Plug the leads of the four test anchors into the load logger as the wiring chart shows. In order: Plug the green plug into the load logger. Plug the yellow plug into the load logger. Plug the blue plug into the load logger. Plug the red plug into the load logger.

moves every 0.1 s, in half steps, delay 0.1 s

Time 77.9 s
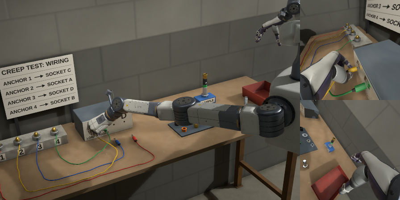C526 R643660738500600501420500561096t515488623i521606624m504606625r487607622l472604602e714674717 L423736656476587543588500548001t509462623i515439625m506455563r490457556l478459551e527683604

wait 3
Lt510467483
hold
L503500517 B500501500
Le504498505
R499502502 L503498515 B500501500
L505498516
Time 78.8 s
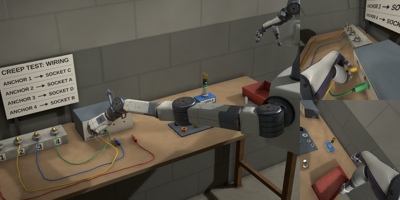C526 R643660738500600501420500561096t515488623i521606624m504606625r487607622l472604602e714674717 L423736656476587543588501548001t508462623i515439625m506455563r490457556l478459551e527683604

B501501500
hold
hold
L503498515 B500501500
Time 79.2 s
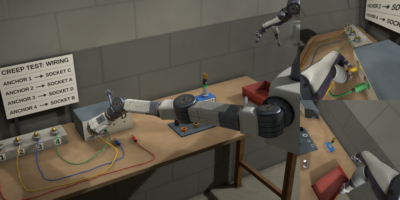C526 R642660738500600501420500561096t515488623i521606624m504606625r487607622l472604602e713674717 L423736656476587543588501548001t508462623i515439624m506455563r490457556l478459551e528682606

hold
hold
hold
hold
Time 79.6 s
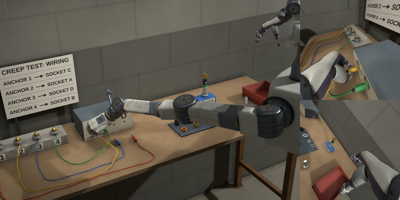C526 R642660738500600501420500561096t515488623i521606624m504606625r487607622l472604602e713674717 L423735656476587543588500548001t508462623i515438625m506455563r490457556l478459551e528682606

L502500514
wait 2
L499502502500500500500t507478491i504523491
Lt502495499i501506499
L498502504t500501500i500498500
L498502504500502500500t500503500i500496500
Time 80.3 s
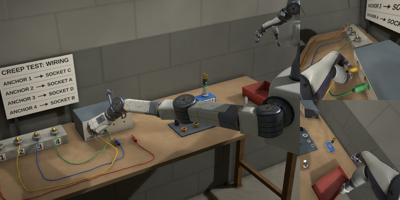C526 R642660738500600500420500561096t515488623i521606624m504606625r487607622l472604602e713674717 L422735656476587543587500549002t508464623i515438625m506455563r490457556l478459551e528682606

Lt502508500i500493500m500500501r500501501l500500501
Lt505516500i500487500m500502504r500502504l500500503
Lt506514501i500492501m500502507r500501503l500501503
Lt504508501i499497500m500502508r500501506l501502505
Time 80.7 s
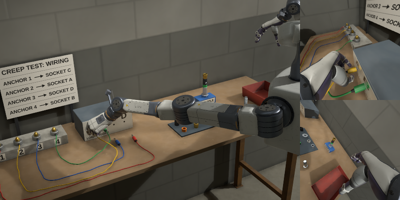C526 R642660738500600500420500561096t515488623i521606624m504606625r487607622l472604602e713674717 L422736656476587543588500548019t511476623i515427625m506456566r490459558l478459553e527683605

Lt502501501m500500506r500501505l500501503
L500502500i500501500m500499504r500500504l500500503
Lt501499500m500499502r500500502l500500502
Lt501500500r500500502
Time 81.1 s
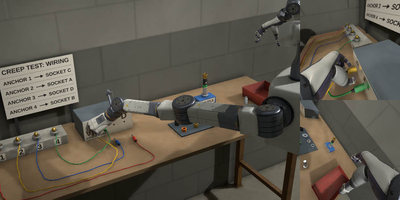C526 R642660738500600500420500561096t515488623i521606624m504606625r487607622l472604602e713674717 L422736656476587543588500548023t514479624i515427625m506457573r490459564l478460557e527683605

Lm500500501
Ll501500501
L496496498e482504473
L496494494502502501500e454512423
L506500479l500501501e441514387
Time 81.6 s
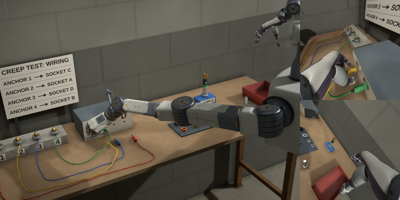C526 R642660738500600500420500561096t515488623i521606624m504606625r487607622l472604602e713674717 L422735656476587543588501548023t515479624i515427625m506457574r490459565l479460559e526683603

L514504473
L511502479500502500500
L506500492
hold
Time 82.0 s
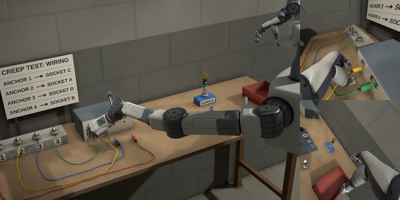C526 R642660738500600501420500561096t515488623i521606624m504606625r487607622l472604602e713674717 L424736652476587544588501547023t515479624i515427625m506457574r490459566l479461560e517685585

hold
hold
hold
hold
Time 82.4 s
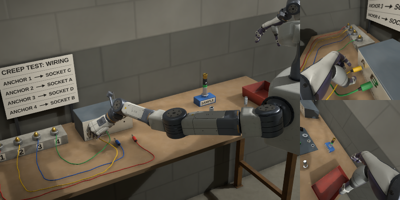C526 R642660738500600500420500561096t515488623i521606624m504606625r487607622l472604602e713674717 L424736652476587543588501547023t515479624i515427625m506457574r490459566l479461560e517685584

hold
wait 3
L504502502 B501501500
L509502505 B502504500
L512502506 B503507500
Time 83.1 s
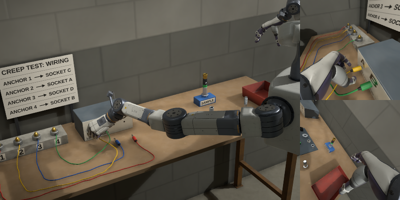C526 R642660738500600500420500561096t515488623i521606624m504606625r487607622l472604602e713674717 L424736652476587544589501546023t515479624i515427625m506457574r490459566l479461560e517685584

L514500507 B504509500
L520500510 B505511500
L525500513 B506512500
L527500514 B506513500
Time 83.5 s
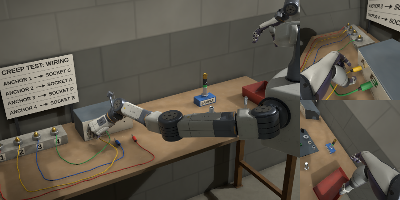C526 R638660736500600500420500561096t515488623i521606624m504606625r487607622l472604602e709674715 L424736652476587543588501547023t515479624i515427625m506457574r490459566l479461560e513686580

L525502513 B506513500
L523500512 B506512500
L520500510 B505511500
L517500511 B504509500
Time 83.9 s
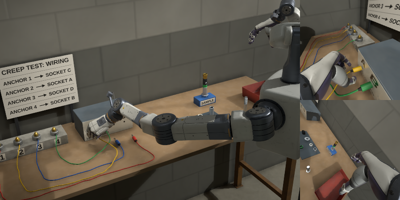C526 R632660733500600500420500561096t515488623i521606624m504606625r487607622l472604602e704674712 L424736652476587544588501547023t515479624i515427625m506457574r490459566l479461560e507686575

L514498507 B503506500
B501503500
L504500502
hold
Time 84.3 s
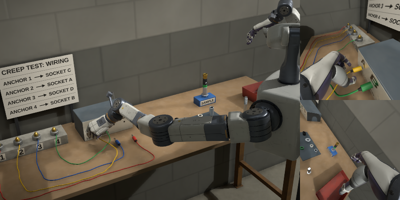C526 R630660732500600500420500561096t515488623i521606624m504606625r487607622l472604602e701674711 L424736652476587544588501547023t515479624i515427625m506457574r490459566l479461560e504686573

hold
hold
hold
hold
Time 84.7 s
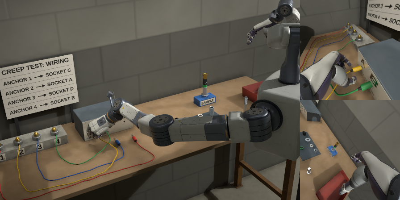C526 R630660732500600500420500561096t515488623i521606624m504606625r487607622l472604602e701674711 L424736652476587544588501547023t515479624i515427625m506457574r490459566l479461560e504686573

hold
L496500507
L492500516
L493500519
L495500513
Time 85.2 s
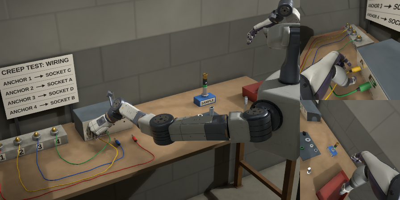C526 R630660732500600500420500561096t515488623i521606624m504606625r487607622l472604602e701674711 L423736653477587544589501546023t515479624i515427625m506457574r490459566l479461560e505686576

L496500507
hold
hold
hold
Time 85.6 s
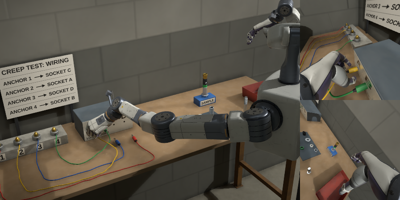C526 R630660732500600500420500561096t515488623i521606624m504606625r487607622l472604602e701674711 L422736655476587544589501546023t515479624i515427625m506457574r490459566l479461560e506686579

L499498497t500495500i500505500
hold
Lt500495500i500505500
Lt500496500i500505500
Lt500496500i500505500
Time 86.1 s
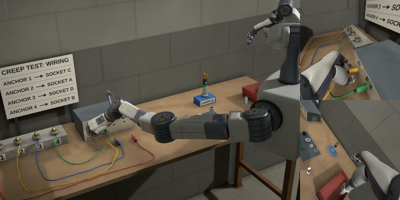C526 R630660732500600500420500561096t515488623i521606624m504606625r487607622l472604602e701674711 L422736655476587544588501547015t515474624i515432626m506457574r490459566l479461560e506686579

Lt500496500i500505500
Lt500496500i500505500
Lt500496500i500506500
Lt500496500i501506500
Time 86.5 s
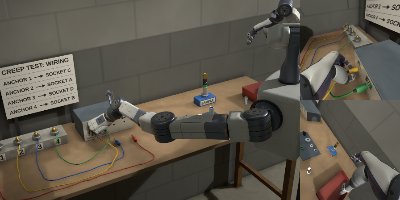C526 R630660732500600500420500561096t515488623i521606624m504606625r487607622l472604602e701674711 L422736655476587544588501547007t515469624i515438626m506457574r490459566l479461560e506686579

Lt500496500i501506500
L499498502t501492498i502509497l500500499
L499498506t502478492i504522490m500500497r500500498l501499498
L499496511t504466483i506533481r500500497l501500497
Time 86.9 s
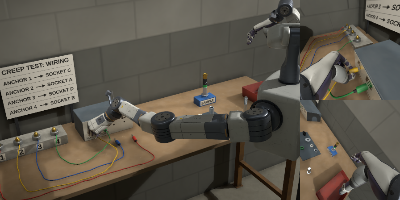C526 R630660732500600500420500561096t515488623i521606624m504606625r487607622l472604602e701674711 L422736655476587543588501547004t515468625i516441626m506457574r490459565l479461559e506686579

L498496517t505464482i506535480m500500497r500500497l501499497
L496496521t505464482i504535480m500500497r500500497
L493500523t507464482m500500497r500500497l500500498
L492502525t509464482m500500497r500500497l500500498
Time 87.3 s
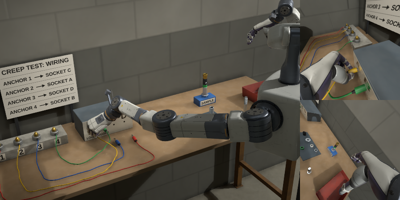C526 R630660731500600501420500560096t515488623i521606624m504606625r487607622l472604602e701674711 L421735656476587543588501547002t512466624i516442625m506456570r490459562l479460556e507686582

Lt510464482m500500497r500500497l500500498
hold
L502502505t508464482m500500497r500499497l500499498
L504502497
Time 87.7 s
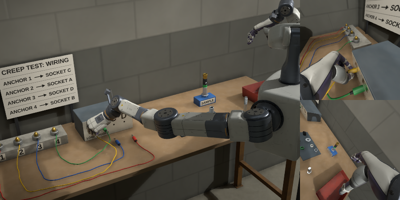C526 R631660731500600501420499560096t515488623i521606624m504606625r487607622l472604602e701674711 L421735657476587543588501547001t511466624i516442625m507456567r490459559l479460554e508686585

L504502497m500500497l500499498
Lm500499498r499499499
L503500499
hold
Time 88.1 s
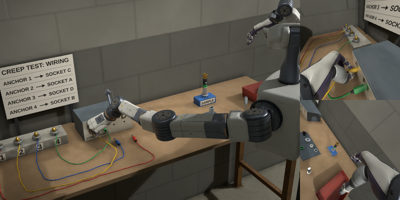C526 R630660732500600500420500561096t515488623i521606624m504606625r487607622l472604602e701674710 L421735657476587544588501547002t513466624i516442625m507455563r490458556l478459551e507686582

hold
Lt504473488i505528486r500499500l500499500
Lt501490497i501510497l500499500
Lt500501500i500499500r500501500l500501500
Lt500503500i499497500r500501500l500501500
Lt500505500i500496500
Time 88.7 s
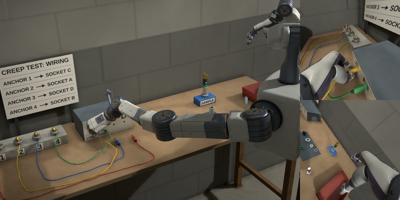C526 R630660732500600500420500561096t515488623i521606624m504606625r487607622l472604602e701674711 L422735657476587544588501547004t513467624i516441626m507455563r490458556l478458551e507686581

Lt501511500i499489499m500502503r500500503l501500501
Lt501509500m500502505r500501504l501501505
Lt502505500i500494500m500501507r500501507
Lm500500506l500501503
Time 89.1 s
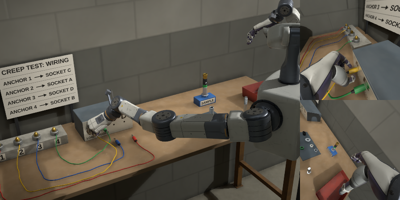C526 R630660732500600500420500561096t515488623i521606624m504606625r487607622l472604602e701674711 L422735656476587544588501547017t514477624i515431625m507457566r490459559l478460553e506686581

Lt501499500m500499505r500500504l500500502
Lm500499504
Lr500500502l501500502
hold
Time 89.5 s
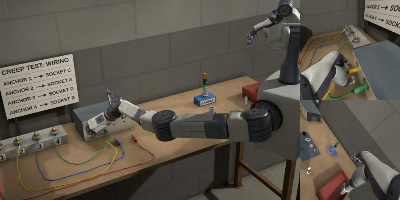C526 R630660732500600500420500561096t515488623i521606624m504606625r487607622l472604602e701674711 L422735656476587544588501547019t515477624i516429626m507456573r490460565l478460557e506686581

Ll500500502
Ll500500501
L503492495
L508484488
L522472475
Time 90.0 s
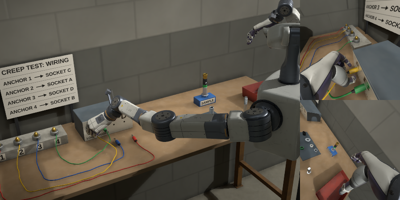C526 R630660732500600500420500561096t515488623i521606624m504606625r487607622l472604602e701674711 L422734656476587543588501547019t515477624i516429626m507456574r490460566l478461559e506686580

L541468465
L566480455501502498500e478494403
L586502454501504498500e483496401
L591520463
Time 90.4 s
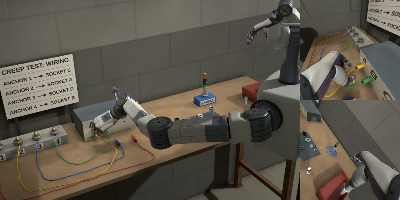C526 R630660732500600500420500561096t515488623i521606624m504606625r487607622l472604602e701674711 L432729648477587544589501546019t515477624i516430626m507456574r490460566l478461559e502684566

L584528476
L569528488501502498500
L553528493
L535520498498502499500
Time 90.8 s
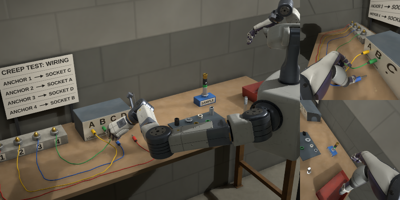C526 R630660732500600500420500561096t515488623i521606624m504606625r487607622l472604602e701674711 L449734644477586545589500545019t515477624i516430626m507456574r490460566l478461559e501687553

L522514500
L511506501
hold
L500500500
